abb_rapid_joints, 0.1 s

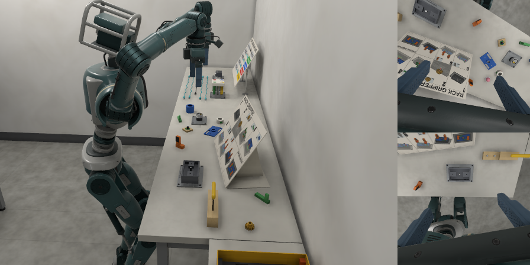R joints -12 138 48 98 -37 103 -139, 339 -242 460, 0 0 -100, 0 -100 0, 110. L joints 127 6 -82 63 -60 115 -113, 417 4 469, 0 0 -100, 0 100 0, 110. Torso joints 425. Base. Camera 107 -1448 851, 18 87 -45, 98 -19 2
T_ROB_R: MoveAbsJ [-12.1,138.4,47.6,98.3,-37.5,103.2,-138.5], vmax, fine, tool0;
T_ROB_R: g_MoveTo 110.0;
T_ROB_L: MoveAbsJ [127.1,6.2,-82.0,63.4,-59.6,115.1,-113.1], vmax, fine, tool0;
T_ROB_L: g_MoveTo 110.0;
Set_torso [425.1];
Set_base [0.0,0.0,0.0];

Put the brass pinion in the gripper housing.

T_ROB_R: MoveAbsJ [-10.5,137.7,45.9,98.7,-38.3,103.5,-137.8], vmax, fine, tool0;
Set_base [0.2,0.2,0.0];
